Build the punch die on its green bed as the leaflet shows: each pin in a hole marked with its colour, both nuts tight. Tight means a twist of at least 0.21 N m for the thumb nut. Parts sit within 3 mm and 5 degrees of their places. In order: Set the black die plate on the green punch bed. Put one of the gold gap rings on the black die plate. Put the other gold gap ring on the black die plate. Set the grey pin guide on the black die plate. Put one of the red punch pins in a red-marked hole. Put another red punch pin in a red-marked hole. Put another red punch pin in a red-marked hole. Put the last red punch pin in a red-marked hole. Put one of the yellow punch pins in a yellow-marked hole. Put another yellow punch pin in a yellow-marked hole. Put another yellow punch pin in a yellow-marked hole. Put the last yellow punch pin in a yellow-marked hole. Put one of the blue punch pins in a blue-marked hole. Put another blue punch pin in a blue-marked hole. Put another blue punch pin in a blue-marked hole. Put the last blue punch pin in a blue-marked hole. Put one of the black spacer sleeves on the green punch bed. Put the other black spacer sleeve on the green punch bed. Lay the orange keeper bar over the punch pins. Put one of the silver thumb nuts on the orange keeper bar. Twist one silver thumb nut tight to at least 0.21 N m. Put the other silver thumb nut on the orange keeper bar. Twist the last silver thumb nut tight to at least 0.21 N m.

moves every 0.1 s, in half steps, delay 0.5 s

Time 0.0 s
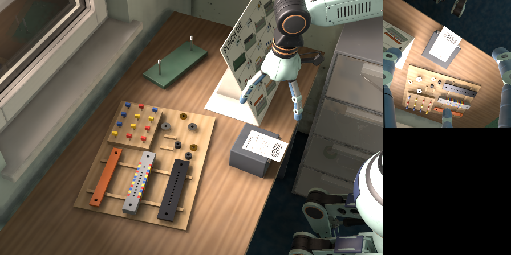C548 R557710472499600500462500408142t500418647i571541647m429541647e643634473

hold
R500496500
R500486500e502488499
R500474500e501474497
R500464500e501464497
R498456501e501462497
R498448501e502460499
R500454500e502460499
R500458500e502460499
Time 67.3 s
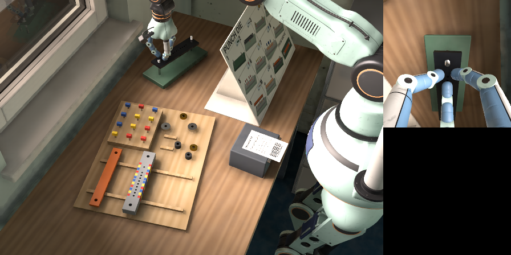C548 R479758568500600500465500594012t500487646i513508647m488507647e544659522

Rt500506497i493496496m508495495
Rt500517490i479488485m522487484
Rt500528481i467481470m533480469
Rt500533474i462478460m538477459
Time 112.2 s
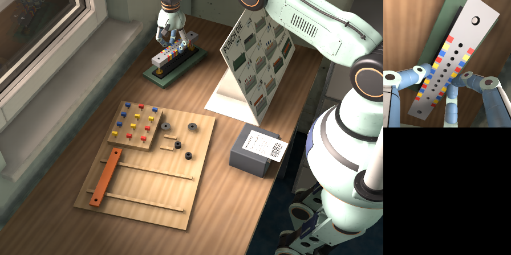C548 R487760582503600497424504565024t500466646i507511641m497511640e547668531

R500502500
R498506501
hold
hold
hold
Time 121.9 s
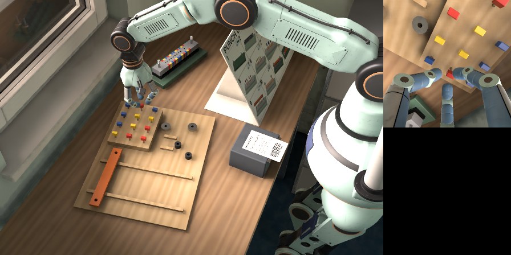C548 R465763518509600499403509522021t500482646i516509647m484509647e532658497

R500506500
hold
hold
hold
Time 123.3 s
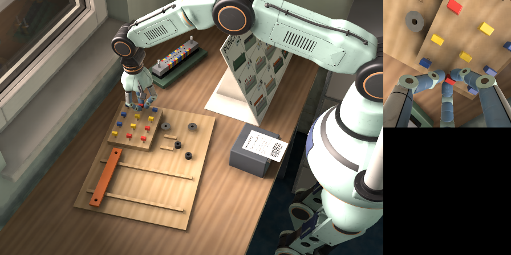C548 R464769519509600498402509520010t500488647i512507647m489506647e531663498

Ri492496496
hold
hold
R500482500i492497496
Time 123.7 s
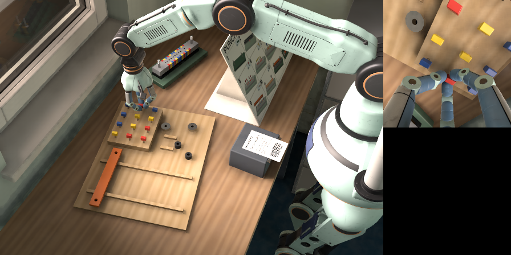C548 R464769519509600498402509520007t500491646i511506647m490506647e531663498

R500462500
R501440506500506500500
R507428517500510500500
R516420542500516500500
R523422565500520500500
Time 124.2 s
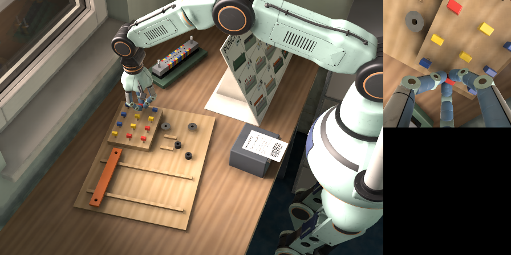C548 R464769519509600498402509520006t500491646i511506647m490505646e531663498

R528438582499524498500
R532456597499526498500
R535474604500526500500
R537490607500526500500
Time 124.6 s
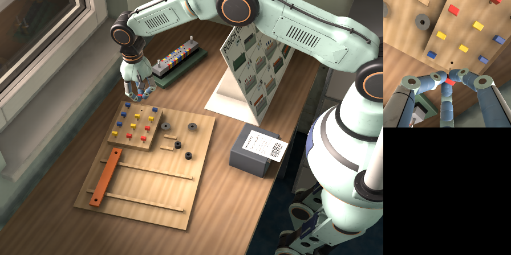C548 R465757521508600498403509524006t500491646i511506647m490505646e533655499

R535510604500524500500m509498496
R533526598500524500500
R526540577502520499500
R521550557502514499500
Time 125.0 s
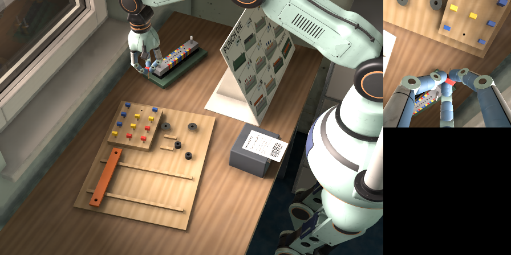C548 R471743538508600496409509540006t500491646i511506647m490505646e539649507

R514548534502510499500
R504538516500506500500
R500524504
hold
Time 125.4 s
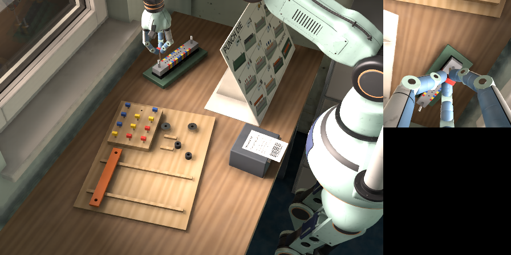C548 R478743558507600494417509554006t500491646i511506647m490505646e543654519

R500500500503500501500
hold
hold
R497504499500498500500
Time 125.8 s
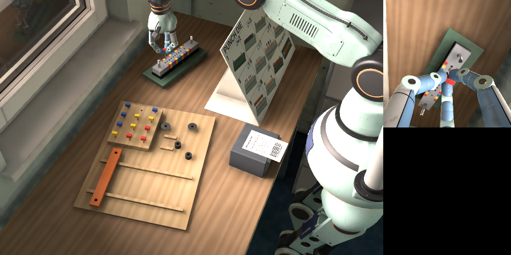C548 R481754568507600494423510563005t500491646i511506647m490505646e543664524

R497508499500496500500
R498510501500496500500
R499508503
R500508504
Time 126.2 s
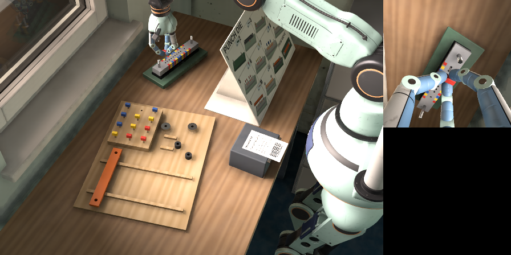C548 R481755569507600495423509563005t500491646i511506647m490505646e543664524

R500506504
R501504502
hold
Rt500503499i491498496
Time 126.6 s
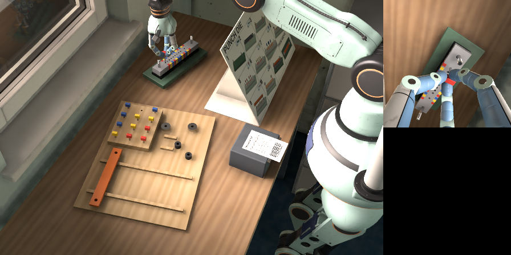C548 R481756569507600495422509562005t500491646i511506647m490505646e543665524

hold
R500502500
R499506498
R501508497
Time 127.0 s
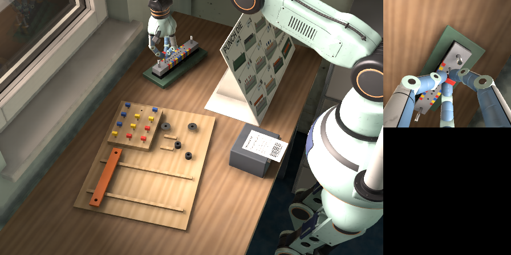C548 R481758569507600495422509561005t500491646i511506647m490505646e543667525

R503510496
R501510497
R500510500
R500510500
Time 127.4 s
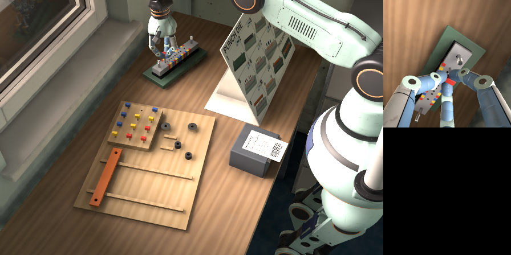C548 R481758569507600495422509561005t500491646i511506647m490505646e543667525

R502510499
R500510500
R500510500
R500512500i491496496m509498496
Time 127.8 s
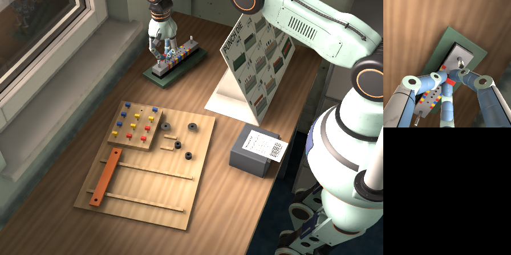C548 R481760569507600495422509561006t500491646i511506647m490505646e543667524

R500510500
R500510500
Rt500502499
hold
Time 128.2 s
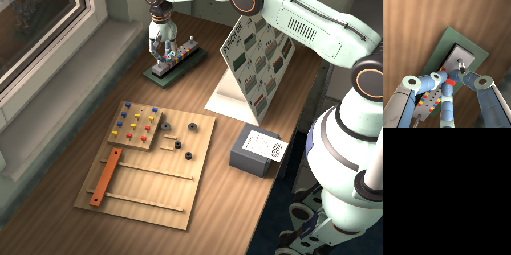C548 R481762569507600495422509561006t500491646i510507647m490505647e542668525

hold
Rt500502499i493498497m507499497
Rt500501500i498499499m502500499
Rt500499500i501500500m499501500
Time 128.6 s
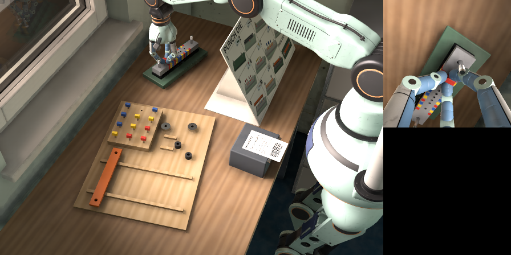C548 R481764569507600495422509561006t500491646i511506647m490505647e542670525

Rt500497500i503502500m497502500
Rt500495500i505503500m496502500
Rt500492500i506503500m495503500
Rt500494500i505503500m497502500
Ri504502499
R500496500
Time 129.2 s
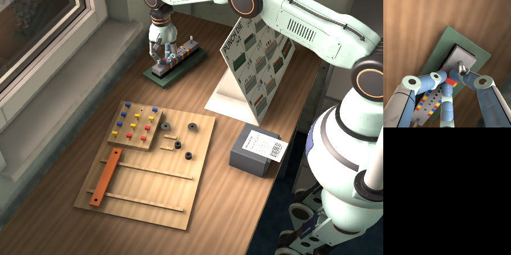C548 R481764569507600495422509561007t500491646i511507647m489506647e542670525

R499472498498498501500i501500500
R500446491i499499500
R495430462501494502500
R490432426501488502500i499498500
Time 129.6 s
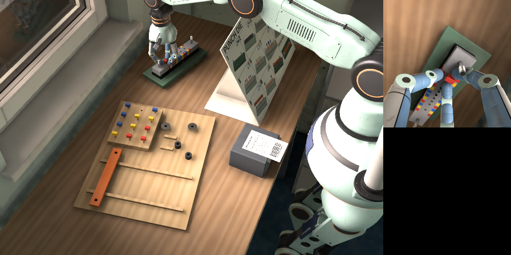C548 R481764569507600495422509561019t500483646i516510647m485508647e542670525

R484444399501482502500
R484462381501480502500
R484480377500480504500
R484492373500478504500
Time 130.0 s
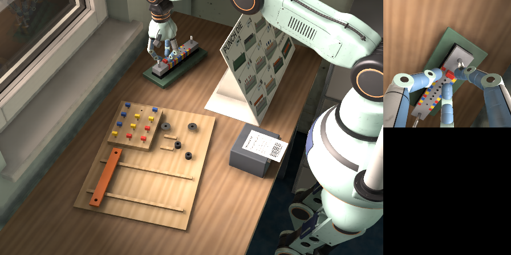C548 R481761569507600494421509561022t500482646i518511646m484509647e543665524

R484502373500476504500
R482512373502478504500
R483524375501478502500
R484534381501480502500
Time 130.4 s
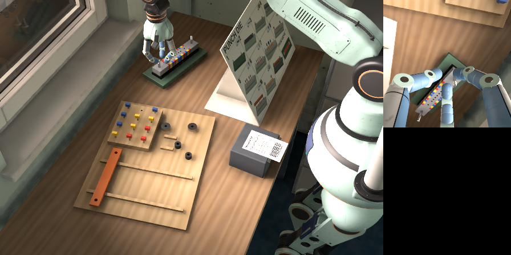C548 R478747548505600496414506551020t500482646i516509646m484509647e543646512

R486546398499484503500
R490554419499486503500
R494554451499490503500
R497544477501494502500
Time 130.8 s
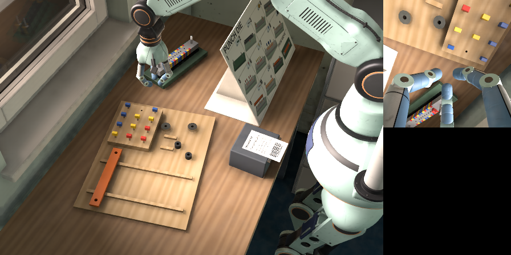C548 R475747521502600499407502536020t500482646i516509646m484509647e542637498

R499526494
R501510497
hold
hold
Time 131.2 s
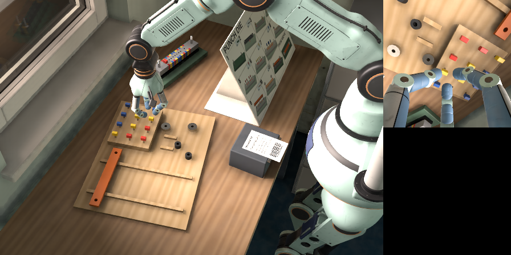C548 R472757498501600499403501524020t500482646i516509646m484509647e537639487

R500508500
R500518500
R500522500
R500518500
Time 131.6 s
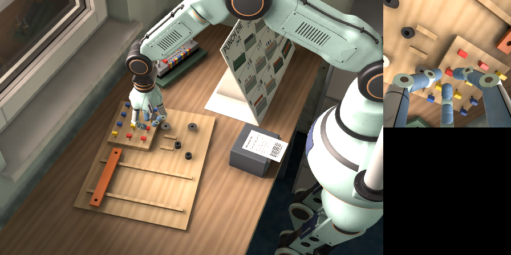C548 R471763495500600500402500521020t500482646i516509646m484509647e535643486

R502514499
R500510500
R500506500
hold
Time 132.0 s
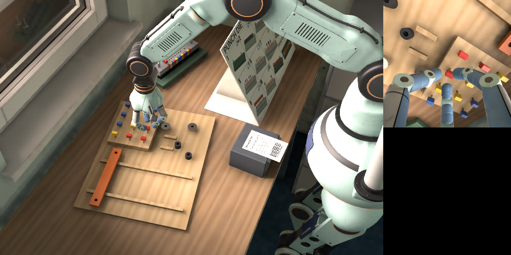C548 R472765495500600500402500521020t500482646i516509646m484509647e535644486

hold
Rt500504500i496498500m505498500
hold
Rt500504500m505497500
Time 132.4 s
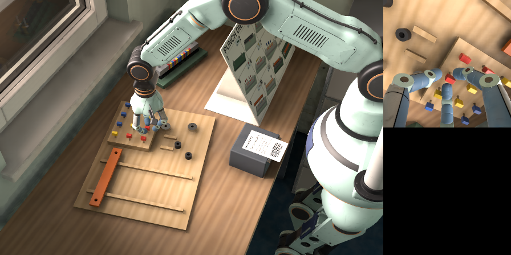C548 R472768495500600500402500521020t500482646i516509646m484509647e534646486

Rt500504500i496498500m505497499
Rt500504500i496498500m505497499
Rt500504500i501500500m501500500
Rt500504500i501501500
Rt500501499i496498498m503498498
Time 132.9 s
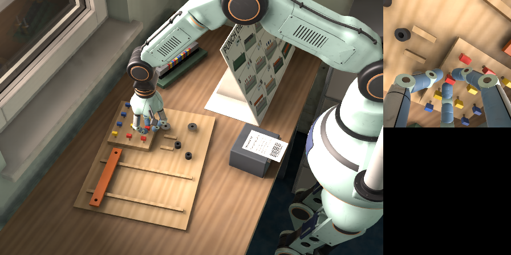C548 R472768495500600500402500521015t500485646i514508646m487508647e534646486

Rt500503498i491495496m508495496
Rt500501498i493496497
Rt500502499m507497497
Ri495499498
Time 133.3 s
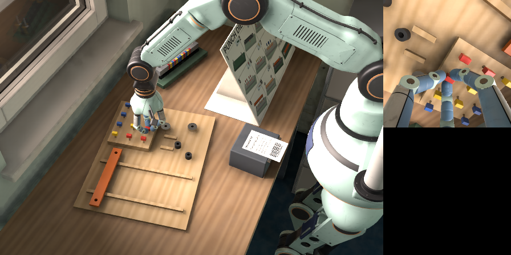C548 R472768495500600500402500521008t500489647i512507647m490506647e534646486

Rt500503499
Ri494499498
hold
R500498500
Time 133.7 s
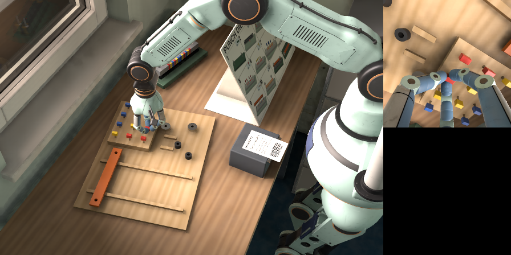C548 R472768495500600500402500521006t500490646i511506646m490504647e534646486

R500482500i493498497
R499462503m507498496
R504444520500504500500
R509436543500510500500m508497496
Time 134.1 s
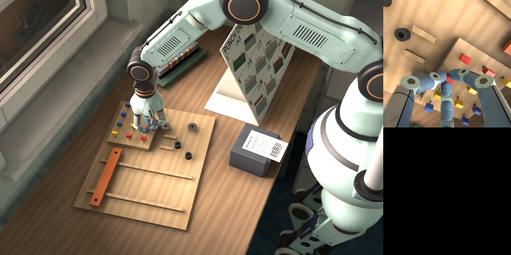C548 R472768495500600500402500521006t500490646i512506646m491504647e534646486

R514440572500514500500
R518452597499516498500t500503498
R520464612499518498500
R521474616500520500500i492497496
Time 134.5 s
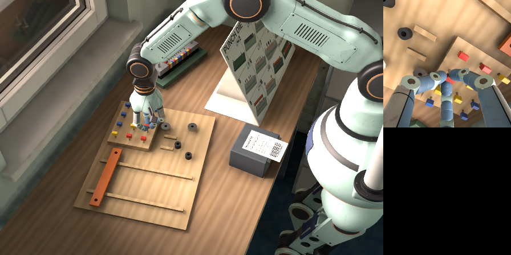C548 R471764495500600500402500521006t500491646i511506647m490504647e535643486

R521482616500522500500
R521486618500522500500
R523494619502522499500
R522500617502522499500
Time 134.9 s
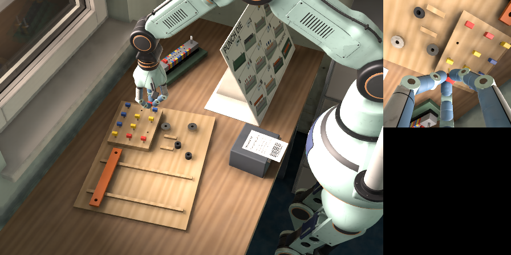C548 R474752510500600500405500530006t500491646i512506647m491504646e540636492

R521504616500520500500
R521510614500518500500
R518516601503516501500
R515522583503512501500
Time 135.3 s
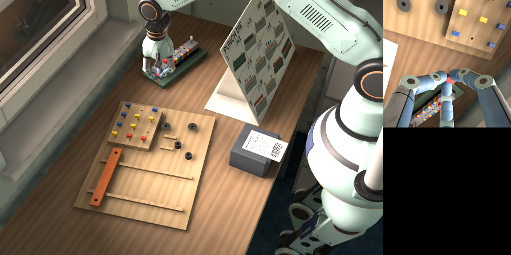C548 R479747535500600499411500545005t500491645i511506646m491504646e544637505

R512526557502508499500
R507528535500506500500
R501518515
R500506504
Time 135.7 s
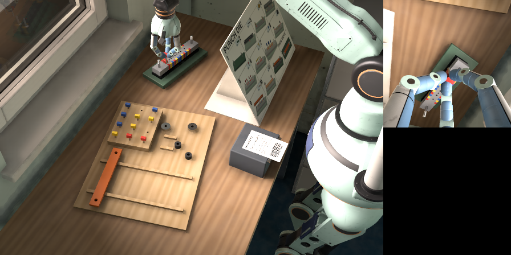C548 R484748560500600498418501558005t500491645i511506646m491504646e547645518

hold
hold
R498506496502496499500
R497512495502492499500
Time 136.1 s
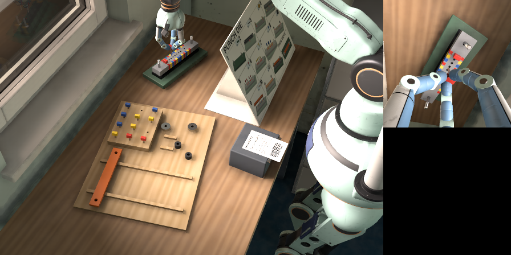C548 R486753574500600499423501563005t500491645i511506646m491504646e548654525

R497514499
R499510503
R500508504
R500508504
